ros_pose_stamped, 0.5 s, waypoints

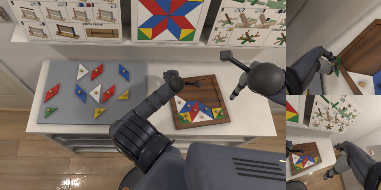R 433 86 465, 0 0 -100, 100 0 0, 96, tips 15 -12 123, 21 106 124, 4 106 125, -13 107 122, -28 104 102. L 486 335 73, 0 0 -100, -79 -62 0, 5, tips 16 -35 125, 24 -54 125, 6 -57 126, -9 -40 63, -21 -39 57. Base. Camera -24 141 1057, 33 25 -91, 65 -76 3
right_pose: {position: {x: 0.4330, y: 0.0858, z: 0.4649}, orientation: {x: 0.707, y: 0.707, z: 0.000, w: 0.000}}
right_gripper: {position: 0.0960}
right_thumb: {thumb_x: 0.0149, thumb_y: -0.0120, thumb_z: 0.1231}
right_index: {index_x: 0.0211, index_y: 0.1056, index_z: 0.1242}
right_middle: {middle_x: 0.0039, middle_y: 0.1062, middle_z: 0.1253}
right_ring: {ring_x: -0.0126, ring_y: 0.1067, ring_z: 0.1216}
right_little: {little_x: -0.0282, little_y: 0.1043, little_z: 0.1022}
left_pose: {position: {x: 0.4864, y: 0.3354, z: 0.0730}, orientation: {x: 0.899, y: -0.439, z: -0.001, w: 0.001}}
left_gripper: {position: 0.0054}
left_thumb: {thumb_x: 0.0159, thumb_y: -0.0352, thumb_z: 0.1249}
left_index: {index_x: 0.0238, index_y: -0.0538, index_z: 0.1246}
left_middle: {middle_x: 0.0061, middle_y: -0.0575, middle_z: 0.1263}
left_ring: {ring_x: -0.0094, ring_y: -0.0402, ring_z: 0.0627}
left_little: {little_x: -0.0212, little_y: -0.0393, little_z: 0.0567}
base: {forward: 0.0000, left: 0.0000, turn_left: 0.000}

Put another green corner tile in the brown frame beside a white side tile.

right_pose: {position: {x: 0.4328, y: 0.0858, z: 0.4645}, orientation: {x: 0.707, y: 0.707, z: 0.000, w: 0.000}}
left_pose: {position: {x: 0.5173, y: 0.3144, z: 0.0610}, orientation: {x: 0.899, y: -0.438, z: 0.000, w: 0.001}}
left_gripper: {position: 0.0000}
left_thumb: {thumb_x: 0.0139, thumb_y: -0.0392, thumb_z: 0.1229}
left_index: {index_x: 0.0237, index_y: -0.0538, index_z: 0.1255}
left_middle: {middle_x: 0.0067, middle_y: -0.0540, middle_z: 0.1253}
left_ring: {ring_x: -0.0095, ring_y: -0.0403, ring_z: 0.0626}
left_little: {little_x: -0.0208, little_y: -0.0393, little_z: 0.0571}
base: {forward: 0.0000, left: 0.0001, turn_left: 0.000}
